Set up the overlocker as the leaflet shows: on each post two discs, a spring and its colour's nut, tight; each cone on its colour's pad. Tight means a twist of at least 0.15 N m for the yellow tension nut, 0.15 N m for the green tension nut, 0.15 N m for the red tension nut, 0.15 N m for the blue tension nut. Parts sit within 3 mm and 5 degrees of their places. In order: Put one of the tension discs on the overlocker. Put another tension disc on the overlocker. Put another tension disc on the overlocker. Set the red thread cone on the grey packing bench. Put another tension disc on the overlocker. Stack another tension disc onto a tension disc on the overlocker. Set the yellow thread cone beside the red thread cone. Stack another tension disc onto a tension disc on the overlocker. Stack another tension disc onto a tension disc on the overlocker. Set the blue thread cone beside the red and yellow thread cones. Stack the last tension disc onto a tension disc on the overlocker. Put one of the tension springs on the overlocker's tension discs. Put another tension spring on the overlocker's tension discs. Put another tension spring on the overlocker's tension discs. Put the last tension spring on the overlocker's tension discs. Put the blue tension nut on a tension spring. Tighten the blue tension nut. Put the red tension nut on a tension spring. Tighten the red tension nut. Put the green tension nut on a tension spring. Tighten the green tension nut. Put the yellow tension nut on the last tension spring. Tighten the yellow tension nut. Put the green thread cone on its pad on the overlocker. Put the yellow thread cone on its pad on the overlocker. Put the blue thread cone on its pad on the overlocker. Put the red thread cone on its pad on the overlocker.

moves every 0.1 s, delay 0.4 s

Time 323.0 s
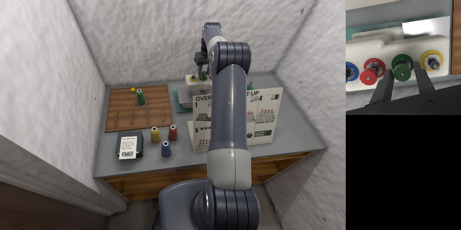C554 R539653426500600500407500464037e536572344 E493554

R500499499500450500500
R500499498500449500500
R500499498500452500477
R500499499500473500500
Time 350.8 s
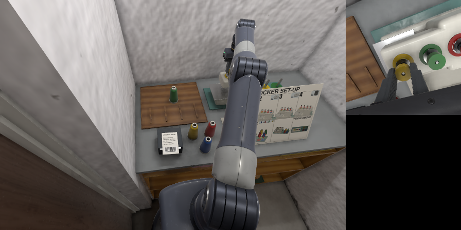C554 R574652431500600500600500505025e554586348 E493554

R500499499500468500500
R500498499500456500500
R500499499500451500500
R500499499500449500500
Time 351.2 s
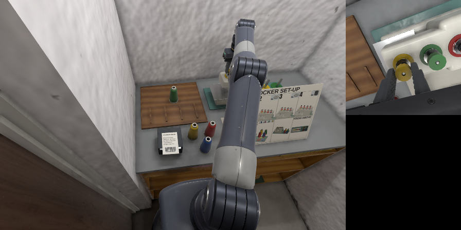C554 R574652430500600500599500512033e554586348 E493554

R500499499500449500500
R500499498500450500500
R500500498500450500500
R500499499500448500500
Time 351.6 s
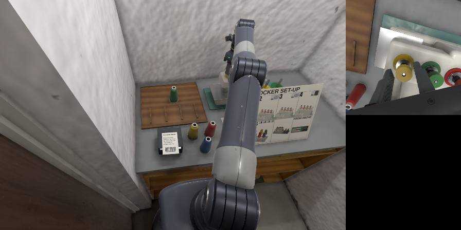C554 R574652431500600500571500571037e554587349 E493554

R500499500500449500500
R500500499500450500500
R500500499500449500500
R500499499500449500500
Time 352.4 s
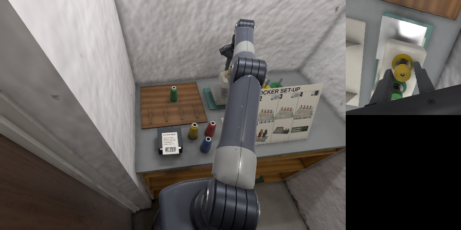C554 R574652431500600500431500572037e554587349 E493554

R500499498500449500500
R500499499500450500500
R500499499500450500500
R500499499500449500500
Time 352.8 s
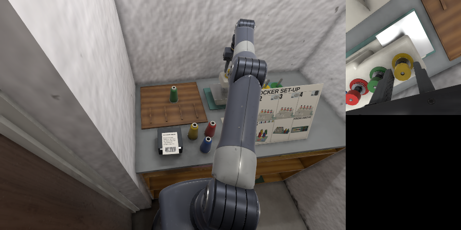C554 R574652431500600500400500502037e554587349 E493554

R500499499500449500500
R500499499500449500500
R500499499500449500500
R500499498500449500500
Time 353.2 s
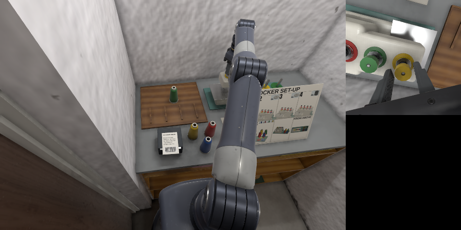C554 R574652430500600500427500432037e554586348 E493554

R500500498500449500500
R500499499500449500500
R500499499500449500500
R499500499500453500477
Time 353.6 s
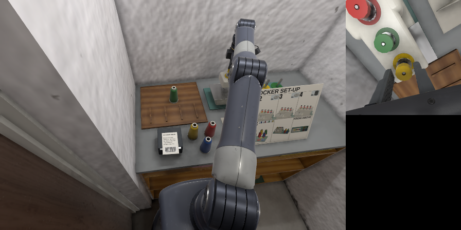C554 R575652431500600500496500400037e554587349 E493554

R499499499500473500500
R500499499500497500500
R500499499501523500500
R500499500501543500500
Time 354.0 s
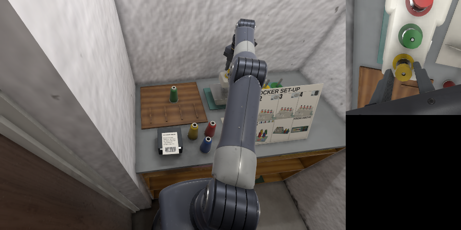C554 R575652430500600499567500426037e554587349 E493554

R500499500500550500500
R499499500500551500500
R499499500501552500500
R499499500501552500500
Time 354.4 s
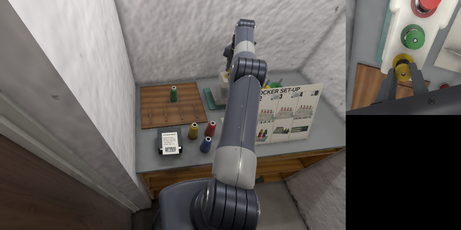C554 R575652430500600500560500420025e554587348 E493554

R500499500500552500500
R500499499500552500500
R500499500501551500500
R499499500500552500500
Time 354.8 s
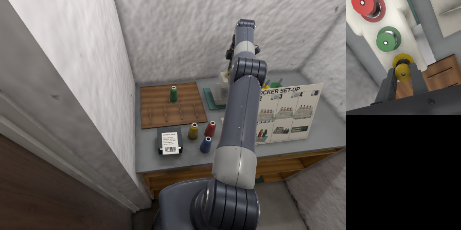C554 R574652430500600500486500401025e554587349 E493554

R499499500500552500500
R499499500500552500500
R499499500500552500500
R499499500500552500500
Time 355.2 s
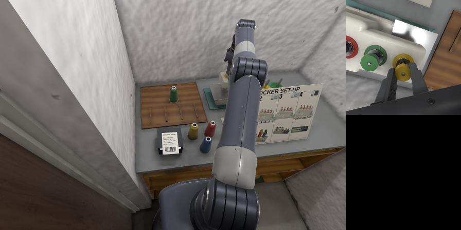C554 R575652430500600500420500441025e554587349 E493554

R499499499500551500500
R499500499500551500500
R499500499500552500500
R499500499500552500500
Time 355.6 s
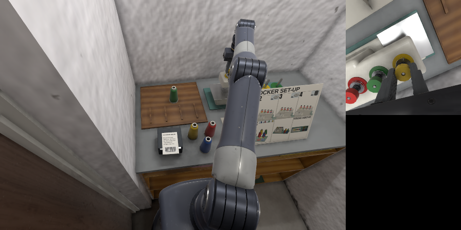C554 R574652430500600500401500516025e554587349 E493554

R499500499500552500500
R500500499500552499500
R500500499500552500500
R500500499500552500500
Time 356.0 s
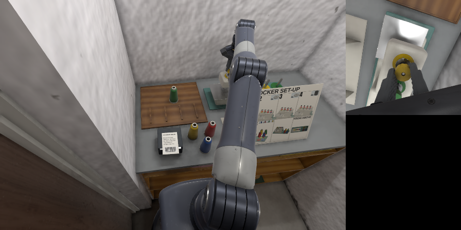C554 R574652430500600500441500581025e554587349 E493554

R500500499500551500500
R499500499500552500500
R499500499500551500500
R499500499500551500500
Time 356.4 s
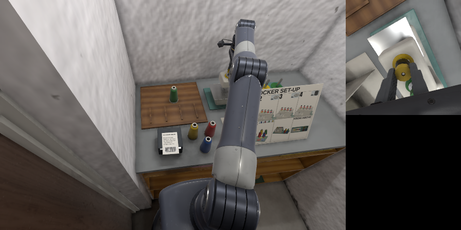C554 R574652430500600500516500599025e554586348 E493554

R499500499500552500500
R499499499500548500500
R499499499500530500500
hold
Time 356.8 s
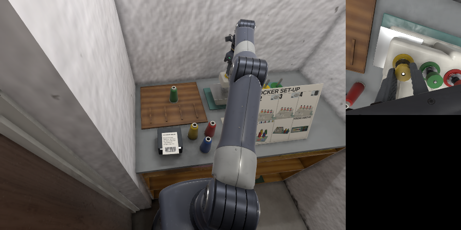C554 R574652430500600500587500550025e554586348 E493554

hold
hold
R499499499500493500515
R499499499500484500512
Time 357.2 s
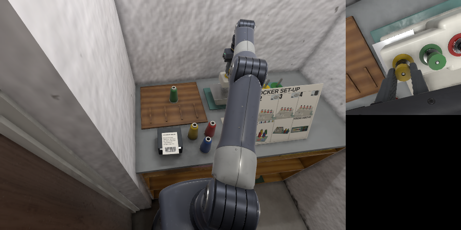C554 R574652430500600500600500506025e554586348 E493554

R500499499500469500500
R500499498500456500500
R500499498500451500500
R500499499500448500500
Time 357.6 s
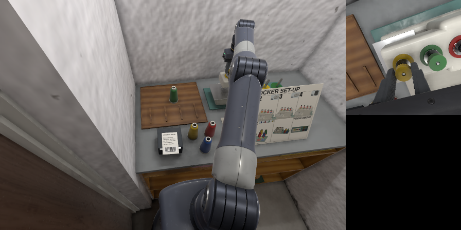C554 R574652430500600500599500513033e554586348 E493554

R500499499500448500500
R500499499500449500500
R500499499500450500500
R501500499500449500500
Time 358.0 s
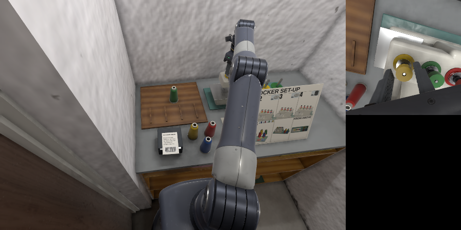C554 R574652430500600500571500571037e554586348 E493554

R500499499500449500500
R500499499500449500500
R499499500500449500500
R500499500500449500500
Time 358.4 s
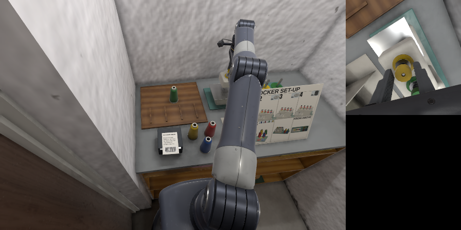C554 R574652430500600500500500600037e554586348 E493554

R499499499500449500500
R499500498500449500500
R499499499500449500500
R500499499500449500500
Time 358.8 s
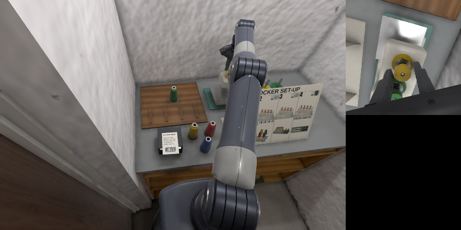C554 R574652431500600500430500571037e554587348 E493554

R500500499500450500500
R500500499500450500500
R500499499500449500500
R500499498500449500500
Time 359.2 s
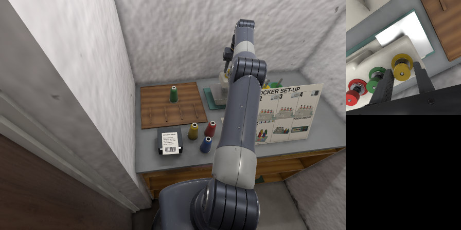C554 R574652431500600500400500501037e554587349 E493554

R500499498500449500500
R500499499501449500500
R500500499501449500500
R500499499500449500500
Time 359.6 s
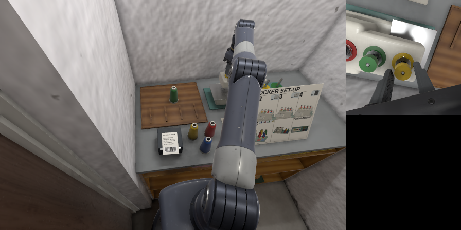C554 R574652431500600500428500431037e554587349 E493554

R500499499500449500500
R499499499500449500500
R499499499500449500500
R500499499500453500477
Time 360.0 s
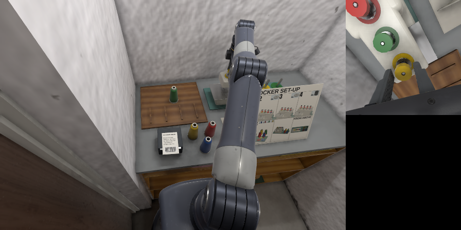C554 R574653431500600500497500400037e554586348 E493554

R500500499501473500500
R500499499501497500500
R498499499500523500500
R498499500500543500500
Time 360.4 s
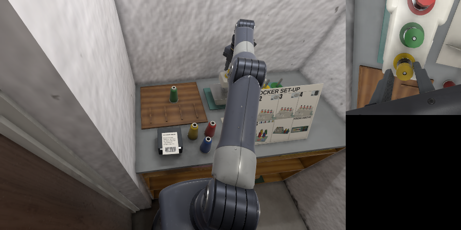C554 R574652431500600499568500426037e554587349 E493554

R498499500500551500500
R498499500500552500500
R498499500500553500500
R498499500500553500500
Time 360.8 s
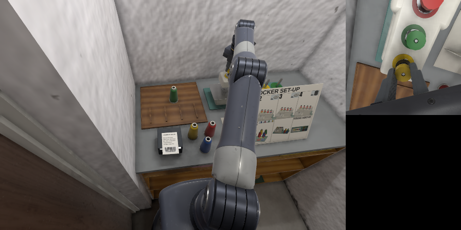C554 R574653430500600500561500421025e554587349 E493554

R498499500500553500500
R498499500500553500500
R498499500500553500500
R498499500500553500500
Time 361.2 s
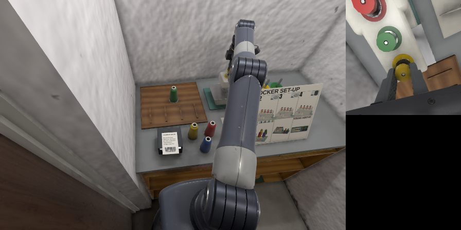C554 R574653431500600500487500401025e554587349 E493554

R497499500500553500500
R497499500500553500500
R498499500500552500500
R498499500500553500500
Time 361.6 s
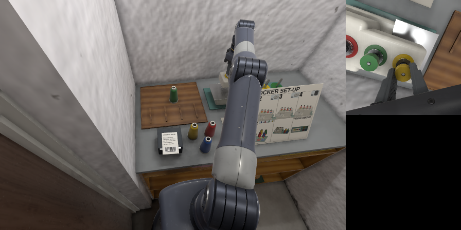C554 R574653430500600500421500439025e554586349 E493554

R498499500500554500500
R498499500500553500500
R498499500501552500500
R498500500501553500500
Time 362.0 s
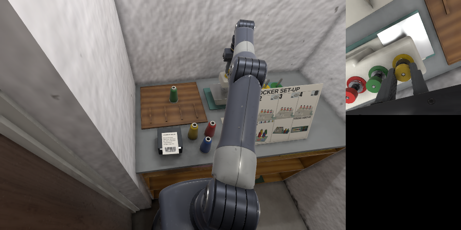C554 R574653430500600500401500514025e554587349 E493554

R498500500500552500500
R498500500500553500500
R498499500500553500500
R498499500500553500500
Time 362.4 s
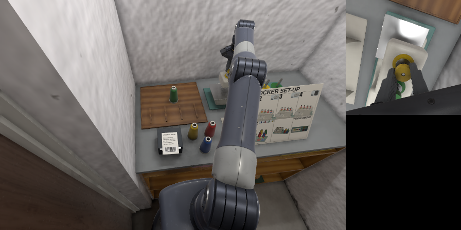C554 R574653430500600500440500580025e554587349 E493554

R498499500500553500500
R498499500500553500500
R498499500500552499500
R498499500500553500500
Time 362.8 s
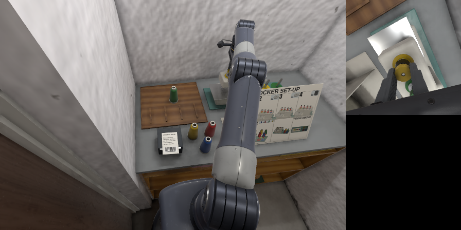C554 R574653430500600500515500599025e554587349 E493554

R498499500500554500500
R498499500500550500500
R498499500500531500500
hold
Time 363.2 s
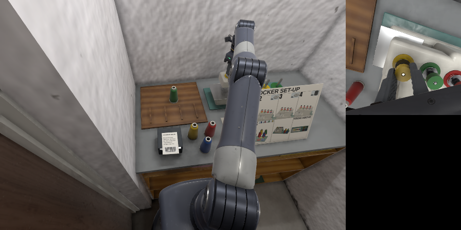C554 R574653430500600500581500559025e554587349 E493554

hold
R498499500500501500500
hold
R500499499500500500500
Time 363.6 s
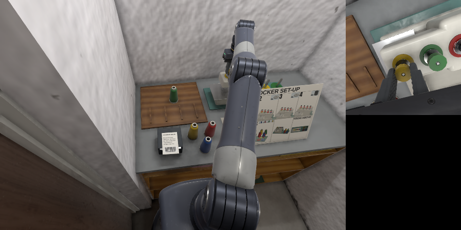C554 R574653431500600500600500507025e554587349 E493554

hold
hold
hold
R500499499
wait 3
R500499499500499500514
R499499499500494500512
R498499500500485500500
R499499500500470500500
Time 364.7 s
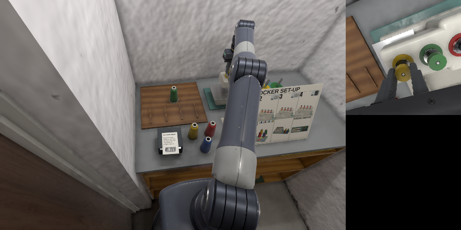C554 R575653430500600500600500506025e554587349 E493554

R500499499500457500500
R500500498500451500500
R500499499500449500500
R500499499500449500500
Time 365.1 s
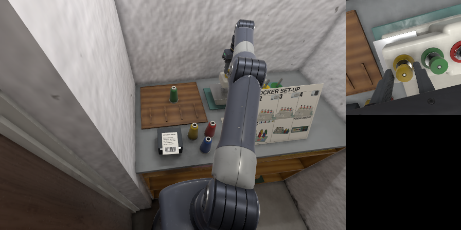C554 R574653431500600500597500524037e554587349 E493554

R500499499500449500500
R500499499500450500500
R500499499500449500500
R500500498500449500500
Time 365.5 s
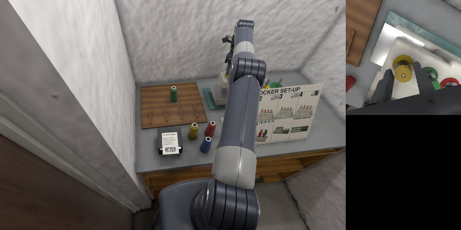C554 R574653431500600500555500584037e554587349 E493554

R500499498500449500500
R500499499500449500500
R499499499500449500500
R499499498499449500500
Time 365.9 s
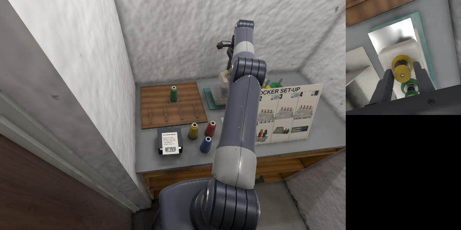C554 R574653431500600500481500598037e554587349 E493554

R500498498500449500500
R500499499500449500500
R500499499500449500500
R500500499500449500500
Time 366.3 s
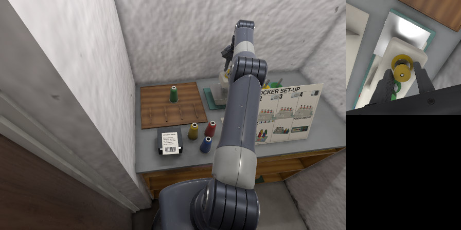C554 R574653430500600500412500548037e554586349 E493554

R500499499500449500500
R500499499500449500500
R500500499500449500500
R500499499500449500500
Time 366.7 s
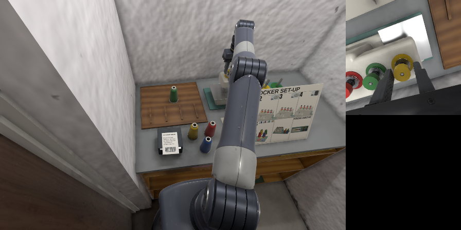C554 R574653430500600500404500473037e554586348 E493554

R500499499500449500500
R500499499500449500500
R500499499500449500500
R499499499501448500500
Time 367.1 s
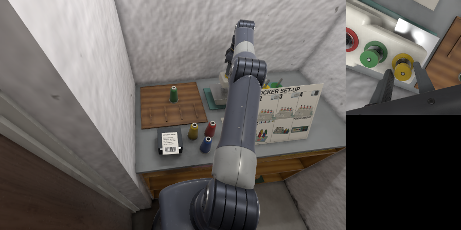C554 R574653430500600500442500418037e554587349 E493554

R499499499501449500500
R500499499500450500500
R500500499500453500477
R500500499500472500500
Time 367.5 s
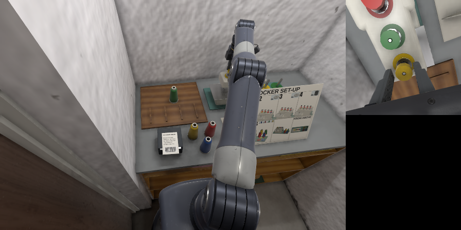C554 R574653431500600500517500401037e554588349 E493554

R500499498500497500500
R498498500501523500500
R498498500501543500500
R498498500500552500500
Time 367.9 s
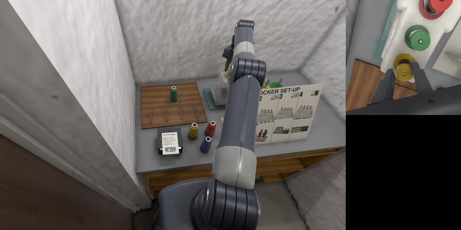C554 R574653431500600500577500436029e554587349 E493554

R498498500500554500500
R498499500500553500500
R498499500500553500500
R498499500500553500500
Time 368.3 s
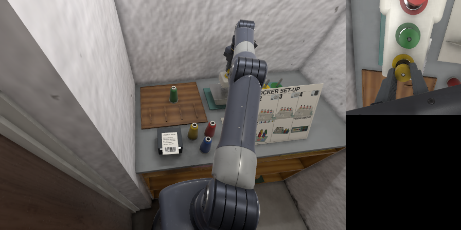C554 R574653430500600500545500411025e554587349 E493554

R498499500500552500500
R498499500500552500500
R498499500500553500500
R498499500500554500500
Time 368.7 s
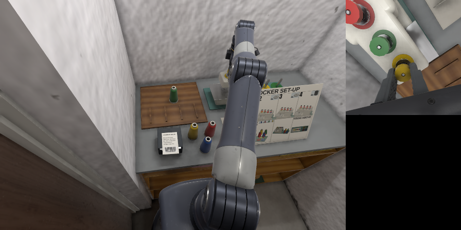C554 R574653430500600500467500406025e554587349 E493554

R498499500500553500500
R498499500500553500500
R498499500500554500500
R498499500500554500500
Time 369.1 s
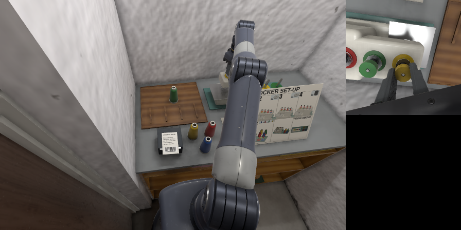C554 R574653430500600500410500456025e554587349 E493554

R498499500500553500500
R498499500500553500500
R498499500500554500500
R498499500500554500500
